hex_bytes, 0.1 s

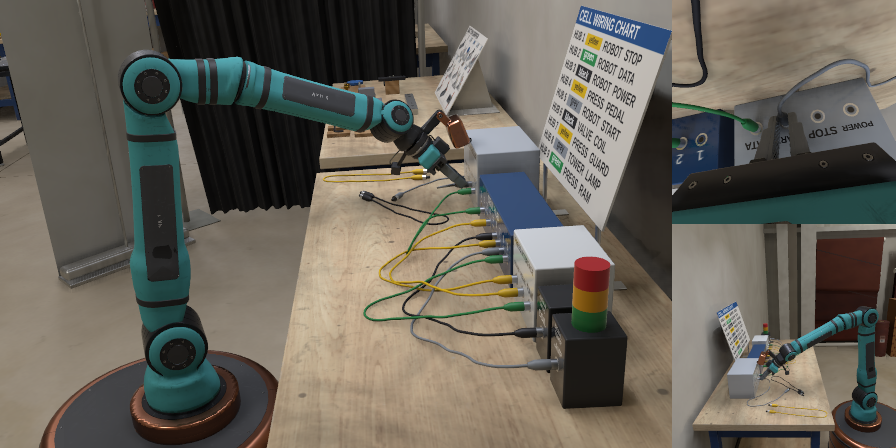R 253 547 1597, 70 71 -1, 2 0 100, 14. Base. Camera 608, -3 37 93, 100 8 0

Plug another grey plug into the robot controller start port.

800800800800800800FFF800800800
